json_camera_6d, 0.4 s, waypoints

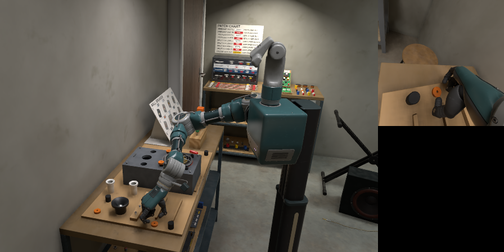R -138 375 1215, -2 93 37, -80 21 -56, 24, tips 17 20 107, 17 74 108, 7 44 74, -10 40 66, -21 39 60. Base. Camera 836, 2 -93 -37
{"arm": {"position": [-0.138, 0.375, 1.215], "rotation": [0.599, 0.306, -0.740, -0.800, 0.208, -0.562], "gripper": 0.024, "thumb": [0.017, 0.020, 0.107], "index": [0.017, 0.074, 0.108], "middle": [0.007, 0.044, 0.074], "ring": [-0.010, 0.040, 0.066], "little": [-0.021, 0.039, 0.060]}, "base": [0.000, 0.000, 0.000]}

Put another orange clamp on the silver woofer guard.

{"arm": {"position": [-0.138, 0.397, 1.224], "rotation": [0.600, 0.306, -0.739, -0.800, 0.207, -0.563], "gripper": 0.024, "thumb": [0.017, 0.020, 0.107], "index": [0.016, 0.073, 0.108], "middle": [0.007, 0.044, 0.074], "ring": [-0.010, 0.040, 0.066], "little": [-0.021, 0.039, 0.059]}, "base": [0.000, 0.000, 0.000]}
